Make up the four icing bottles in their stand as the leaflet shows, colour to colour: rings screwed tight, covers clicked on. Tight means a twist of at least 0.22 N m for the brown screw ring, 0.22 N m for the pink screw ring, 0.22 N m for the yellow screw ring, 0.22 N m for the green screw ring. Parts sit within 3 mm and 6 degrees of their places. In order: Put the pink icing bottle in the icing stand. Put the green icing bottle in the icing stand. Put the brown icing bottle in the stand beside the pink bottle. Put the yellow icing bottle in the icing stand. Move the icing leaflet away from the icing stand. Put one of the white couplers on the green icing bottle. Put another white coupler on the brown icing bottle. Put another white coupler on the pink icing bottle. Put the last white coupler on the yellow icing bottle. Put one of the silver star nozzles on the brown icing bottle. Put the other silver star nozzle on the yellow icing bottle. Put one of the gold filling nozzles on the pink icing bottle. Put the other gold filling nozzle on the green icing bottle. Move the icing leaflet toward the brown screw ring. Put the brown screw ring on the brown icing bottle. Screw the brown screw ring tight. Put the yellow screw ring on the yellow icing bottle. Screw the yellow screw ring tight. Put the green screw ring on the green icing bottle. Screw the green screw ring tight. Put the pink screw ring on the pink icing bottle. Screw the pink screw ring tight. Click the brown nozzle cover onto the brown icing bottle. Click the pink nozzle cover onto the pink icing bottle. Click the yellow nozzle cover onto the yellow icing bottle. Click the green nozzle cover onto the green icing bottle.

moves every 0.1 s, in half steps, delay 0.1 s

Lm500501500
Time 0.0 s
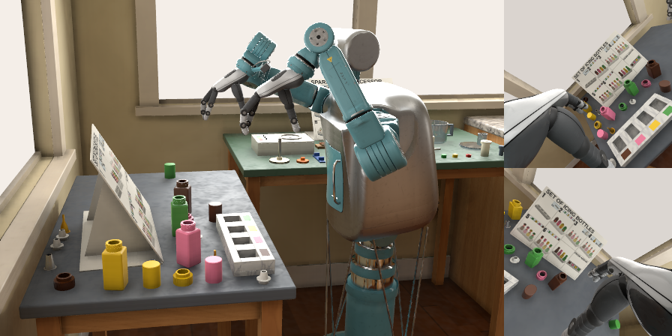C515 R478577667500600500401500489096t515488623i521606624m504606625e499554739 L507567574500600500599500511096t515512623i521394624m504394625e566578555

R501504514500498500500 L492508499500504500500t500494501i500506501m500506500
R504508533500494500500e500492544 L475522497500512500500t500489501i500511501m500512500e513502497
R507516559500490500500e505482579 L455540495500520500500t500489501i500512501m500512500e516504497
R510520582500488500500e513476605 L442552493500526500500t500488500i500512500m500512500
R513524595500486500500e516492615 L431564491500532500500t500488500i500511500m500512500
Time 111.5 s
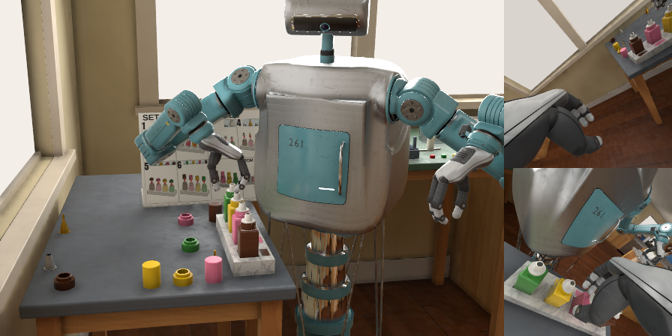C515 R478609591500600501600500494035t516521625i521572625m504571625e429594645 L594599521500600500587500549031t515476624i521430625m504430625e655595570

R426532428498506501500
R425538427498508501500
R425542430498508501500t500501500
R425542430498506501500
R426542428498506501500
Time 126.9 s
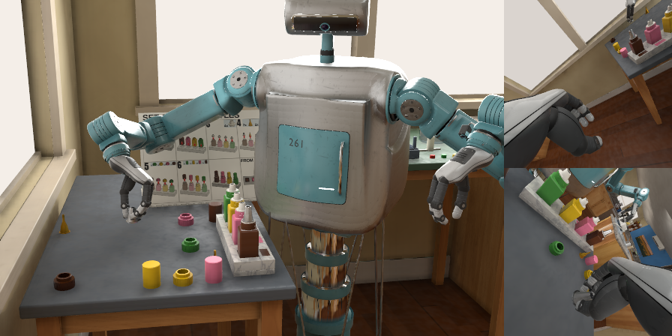C515 R431619580489594467595500470010t514531624i521559626m504554625e426590666 L594599520500600500587500549031t515476624i521430625m504430625e655594570

R593470535502452499500
R592468534502452499500
R592468534500452497500
R590468535500452497500
R591468537502452499500
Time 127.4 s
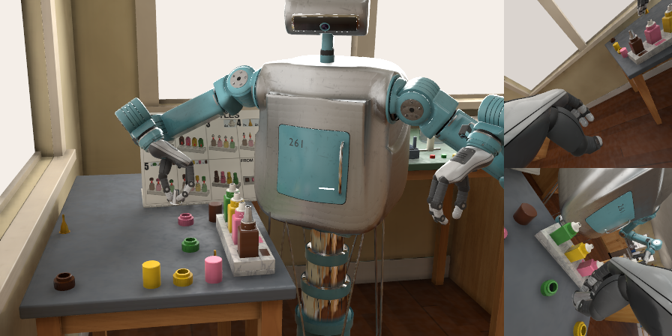C515 R456611589505594466599500513010t514531624i521559626m504554625e426591663 L594599521500600500587500549031t515476624i521430625m504430625e655595570

R593470535502452499500
R592474534502454499500
R584482530500458497500e507506451
R573490526500464497500e500494459
R555502520500470500500e502498468
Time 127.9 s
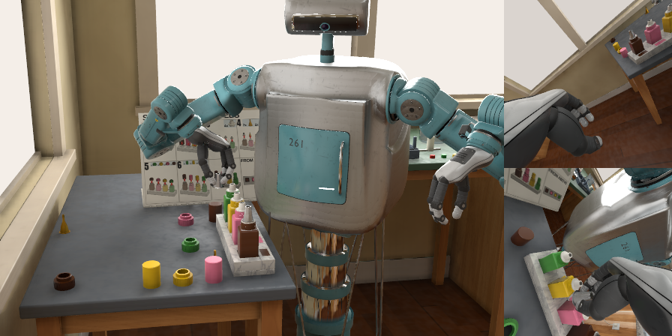C515 R480605599518594471585500552010t514531624i521559626m504554625e427592651 L594599520500600500587500549031t515476624i521430625m504430625e655595570

R538512513500478500500e508508475
R522518505500488497500
R507518502
R500512500
R500504500500500500500
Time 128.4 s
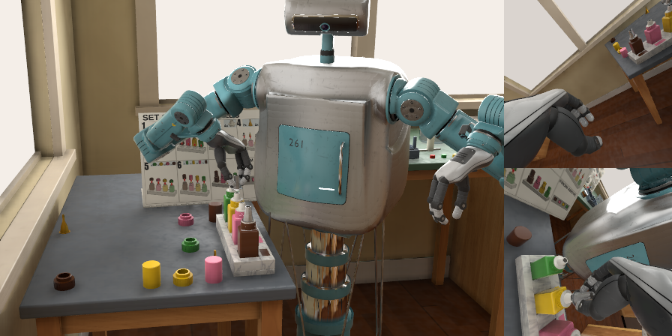C515 R487608601522594474577499563010t514531624i521559626m504554625e429594649 L594599520500600500587500549031t515476624i521430625m504430625e655595570

Rt503513496m500499499
hold
hold
R500502500
R503504500
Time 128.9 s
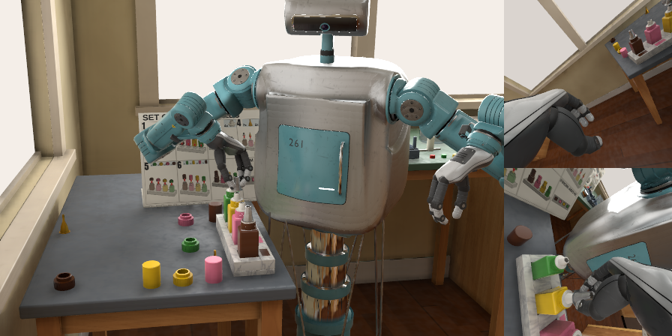C515 R487608601522594474577499563011t515531624i521560626m504554625e429594649 L594599521500600500587500549031t515476624i521430625m504430625e655595570

R503508500
R502510499
R500512500
R500512500
R500510500
